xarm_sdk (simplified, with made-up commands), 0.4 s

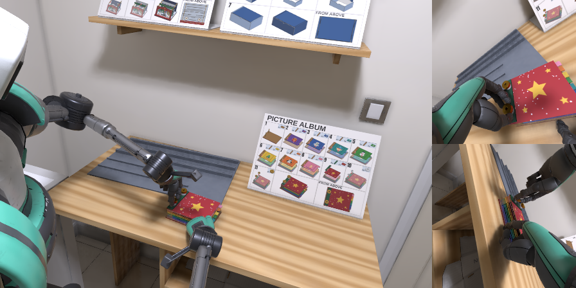R 478 123 0, 40 20 -90, 0 98 22, 0, tips 33 78 94, 29 110 121, 6 40 64, -10 37 59, -22 37 54. L 439 274 67, 2 5 -100, -57 -82 -5, 17, tips 15 -30 125, 25 -62 126, 6 -61 126, -10 -40 66, -21 -39 59. Base. Camera 171 -475 679, 42 78 -45, 89 -44 8
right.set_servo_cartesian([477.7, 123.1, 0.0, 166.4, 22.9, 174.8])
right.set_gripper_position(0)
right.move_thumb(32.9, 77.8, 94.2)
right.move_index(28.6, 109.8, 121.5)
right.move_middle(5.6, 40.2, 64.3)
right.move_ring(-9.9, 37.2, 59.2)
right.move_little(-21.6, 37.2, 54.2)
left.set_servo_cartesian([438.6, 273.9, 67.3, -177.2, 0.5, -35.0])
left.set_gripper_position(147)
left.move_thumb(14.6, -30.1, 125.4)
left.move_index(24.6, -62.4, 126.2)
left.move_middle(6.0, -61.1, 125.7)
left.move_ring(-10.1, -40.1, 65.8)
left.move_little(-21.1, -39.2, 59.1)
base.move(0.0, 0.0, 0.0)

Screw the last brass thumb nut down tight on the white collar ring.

right.set_servo_cartesian([478.0, 123.0, -0.3, 166.6, 23.0, 174.9])
right.move_thumb(33.1, 78.0, 94.3)
right.move_index(28.6, 108.5, 122.1)
right.move_middle(5.7, 39.7, 64.3)
right.move_ring(-10.0, 37.2, 59.1)
right.move_little(-21.6, 37.1, 54.6)
left.set_servo_cartesian([438.9, 276.3, 65.0, -177.6, 1.0, -79.7])
left.set_gripper_position(3)
left.move_thumb(17.8, -56.3, 115.6)
left.move_index(21.6, -49.9, 122.1)
left.move_middle(5.9, -53.0, 121.3)
left.move_ring(-10.1, -40.1, 62.8)
left.move_little(-21.1, -39.2, 57.1)
